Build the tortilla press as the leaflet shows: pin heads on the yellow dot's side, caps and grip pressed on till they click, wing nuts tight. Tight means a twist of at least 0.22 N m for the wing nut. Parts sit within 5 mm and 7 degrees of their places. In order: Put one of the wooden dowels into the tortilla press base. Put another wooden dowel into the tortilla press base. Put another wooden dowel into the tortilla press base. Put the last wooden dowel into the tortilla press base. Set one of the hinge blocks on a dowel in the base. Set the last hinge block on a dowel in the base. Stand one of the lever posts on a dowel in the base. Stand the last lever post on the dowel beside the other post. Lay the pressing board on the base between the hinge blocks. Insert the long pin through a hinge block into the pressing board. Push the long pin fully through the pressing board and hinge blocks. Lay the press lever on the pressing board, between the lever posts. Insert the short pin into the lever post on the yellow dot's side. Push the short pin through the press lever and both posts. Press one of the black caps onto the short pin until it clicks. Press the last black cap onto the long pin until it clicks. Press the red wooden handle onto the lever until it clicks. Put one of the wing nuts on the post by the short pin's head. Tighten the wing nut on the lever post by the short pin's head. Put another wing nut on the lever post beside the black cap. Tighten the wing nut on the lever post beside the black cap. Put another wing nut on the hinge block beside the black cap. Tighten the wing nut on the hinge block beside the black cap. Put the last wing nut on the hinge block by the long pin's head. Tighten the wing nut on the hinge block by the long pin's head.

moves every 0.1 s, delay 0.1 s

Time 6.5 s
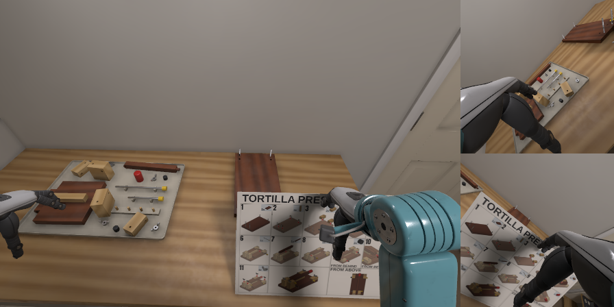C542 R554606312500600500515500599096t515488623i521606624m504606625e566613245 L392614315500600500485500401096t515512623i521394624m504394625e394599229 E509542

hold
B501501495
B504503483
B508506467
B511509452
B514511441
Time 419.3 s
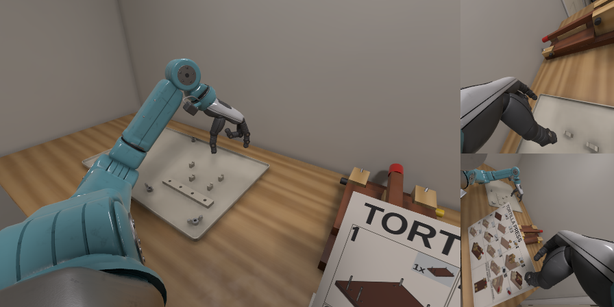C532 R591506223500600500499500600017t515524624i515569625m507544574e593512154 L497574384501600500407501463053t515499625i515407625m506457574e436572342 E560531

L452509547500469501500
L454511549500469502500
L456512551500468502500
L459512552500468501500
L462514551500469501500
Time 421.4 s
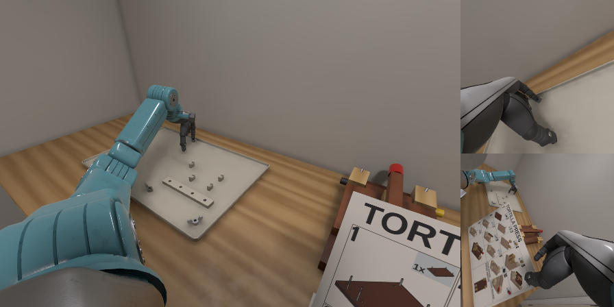C532 R591506223500600500499500600017t515524624i515569625m507544574e593512154 L461595430500600500479501402053t515499625i515407625m506457574e435572342 E560531

hold
hold
hold
L499504495i501500500
L498504491
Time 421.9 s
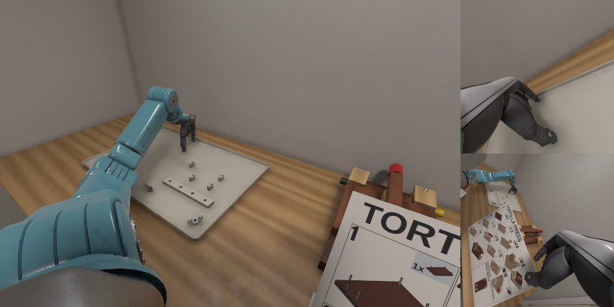C532 R591506223500600500499500600017t515524624i515569625m507544574e593512154 L461596430501600502479502402053t515499625i515407625m506457574e435573342 E560531

L498504489
L498503489
L497503489498500501500i500505501
L497503489i500505501
L497503489i500506501
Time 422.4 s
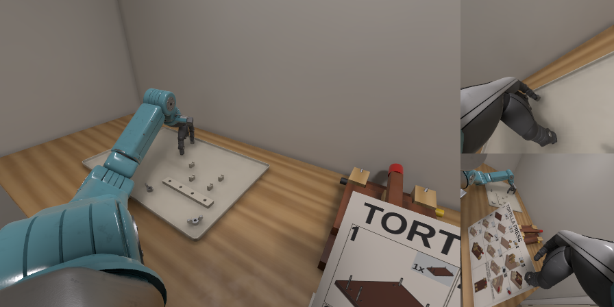C532 R591506223500600500499500600017t515524624i515569625m507544574e593512154 L460596425501600502479502402055t515499625i515403625m506457574e433577339 E560531

L497503489i500507501
L498503493i500508501
L499502497i501508501
L500498499
L500493499
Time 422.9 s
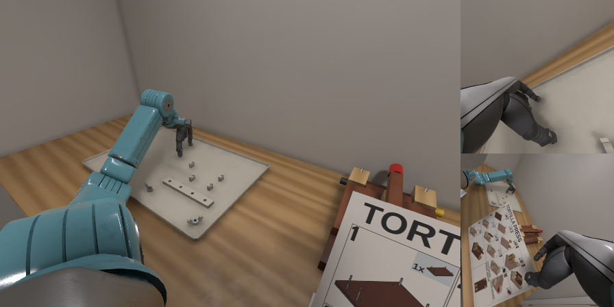C532 R591506223500600500499500600017t515524624i515569625m507544574e593512154 L459596422500600501479501402053t515499625i515407625m506457574e432579336 E560531

L500487499i500504501
L500483500i499498500
L500488500i499496500
Li500496499
hold
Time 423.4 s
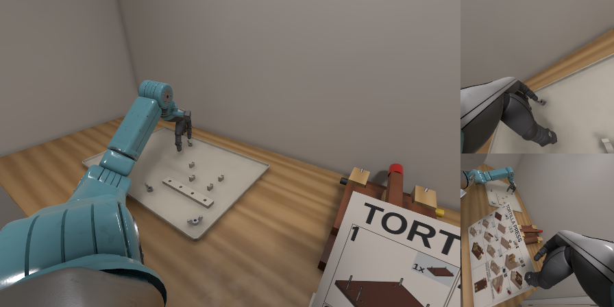C532 R591506223500600500499500600017t515524624i515569625m507544574e593512154 L459590421500600500479500402052t515499625i515408626m506457574e432576338 E560531

hold
hold
L502501510t500497499i500506495
L504503520500502500500t500493494i500512487
L505505526500508500500t500489486i501513483
L504507526500513500500t501489484i501510488
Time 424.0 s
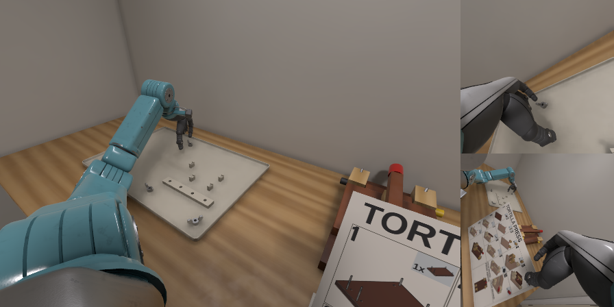C532 R591506223500600500499500600017t515524624i515569625m507544574e593512154 L460590425500600500478500402044t515495623i515416619m506457574e433573340 E560531

L502512518500512500500t501490488i501510495
L500515509501508500500t501488494i501509499
L500512502501504500500t501490498i501505500
Lt500498499i500502499
L500501500t500493498i501508497m500500498
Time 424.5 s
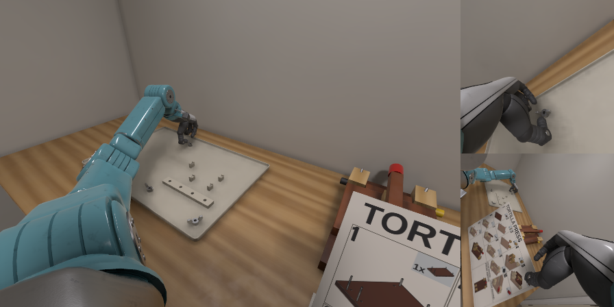C532 R591506223500600500499500600017t515524624i515569625m507544574e593512154 L461596433500600500463499407018t517477607i517431608m506457574e436567344 E560531

Lt500501500i500501500m500499500
Lt501498500m500500501
L500503500t501496499i501504499m500500499
L500508500t500501500i500500501m500500501
L500512500t500501501i500498501
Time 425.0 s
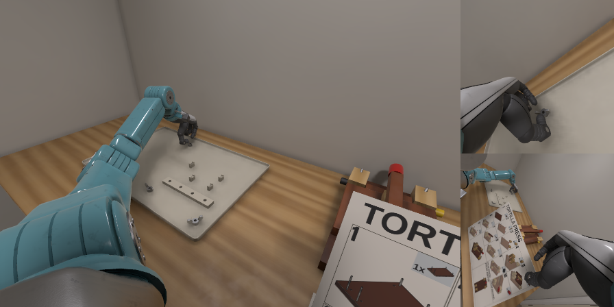C532 R591506223500600500499500600017t515524624i515569625m507544574e593512154 L461597433500600500463500407013t517473606i518434607m506456574e436568344 E560531

L500513500m500500501
L500510500
L500506500
L500503500t500495500i500505500
hold
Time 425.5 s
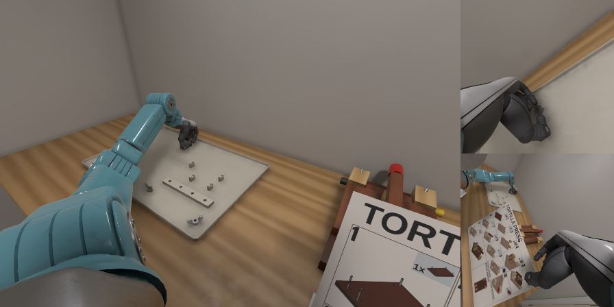C532 R591506223500600500499500600017t515524624i515569625m507544574e593512154 L461602433500600500463500407014t517474607i518432608m506456574e437570343 E560531

Li500505500
Lt500498500i500505500
L500502500i501505500
Lt500498500i501505500
Lt500499500i500501500
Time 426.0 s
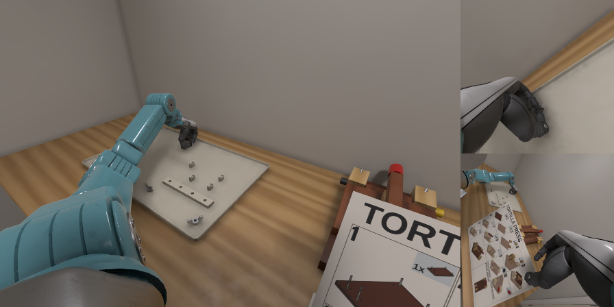C532 R591506223500600500499500600017t515524624i515569625m507544574e593512154 L461602433500600500463500407005t517469607i518440608m506456574e437570343 E560531

Lt500499499i500502499
Lt501497497i501504497m500500497
Lt501497498
Lt501496498i501505498m500500497
Lt500497499m500500497
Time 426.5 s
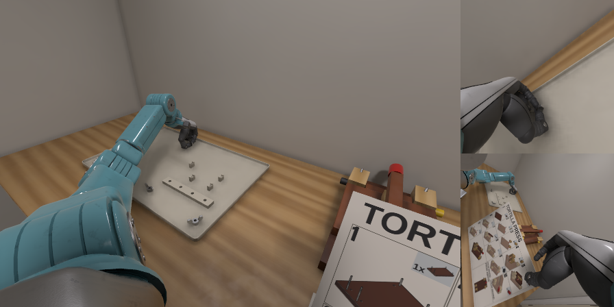C532 R591506223500600500499500600017t515524624i515569625m507544574e593512154 L461602433500600500463500407003t518467606i519441607m506456571e437570343 E560531

Lm500500497
L500501500500501500500m500500497
hold
Lm500500497
L500500500
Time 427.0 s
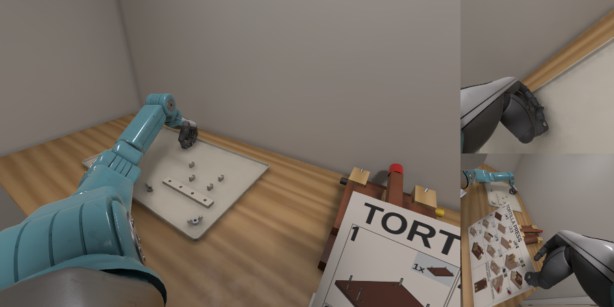C532 R591506223500600500499500600017t515524624i515569625m507544574e593512154 L461602433500600500462500408003t518467606i519441608m507456567e437570343 E560531

L500497500m500500497
L500494500
L500491500
L500491500m500499499
L500491500
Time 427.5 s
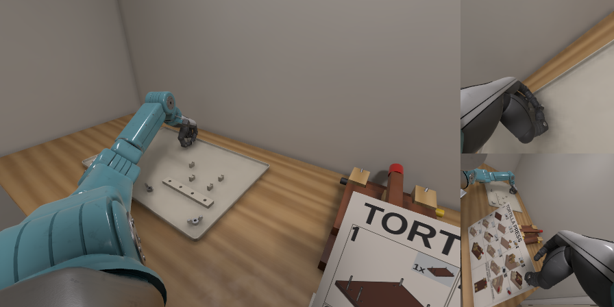C532 R591506223500600500499500600017t515524624i515569625m507544574e593512154 L461600433500600500462500408003t518467606i519441608m507456564e436570343 E560531

L500492500
L500492500
L500494500
hold
hold
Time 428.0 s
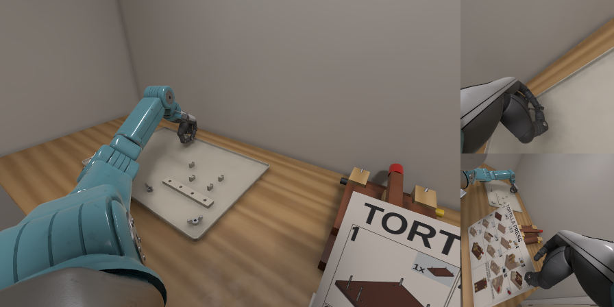C532 R591506223500600500499500600017t515524624i515569625m507544574e593512154 L461596433500600500462500408004t518467606i519442608m507455563e436568344 E560531

hold
L511498494500506500500
L524495487500513500500
L534492477500519500500
L541489470500524500500
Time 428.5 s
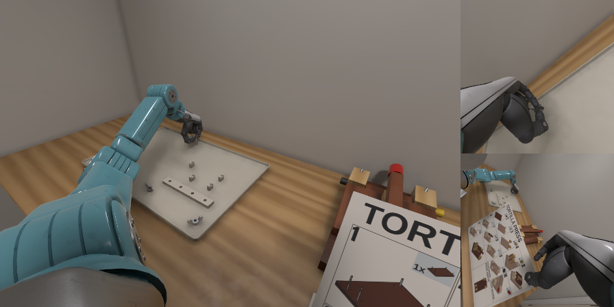C532 R591506223500600500499500600017t515524624i515569625m507544574e593512154 L467595429500600500451500413004t518467606i519442608m507455563e436569344 E560531

L546487462500529500500
L549485456500532500500
L548485452500532500500
L547485450500532500500
L546485449500533500500
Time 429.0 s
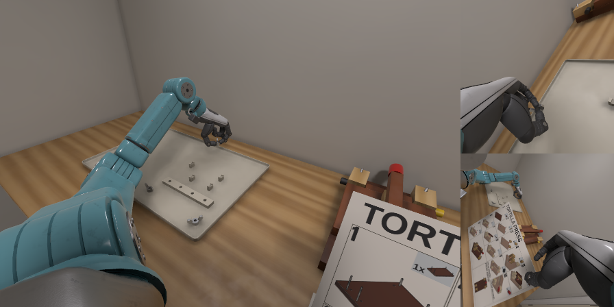C532 R591506223500600500499500600017t515524624i515569625m507544574e593512154 L491587408499600502414500449004t518467606i519442608m507455563e437572343 E560531

L545485448500533500500
L544485447500533499500
L543485446500533499500
L542486445500533499500
L541486445500532499500
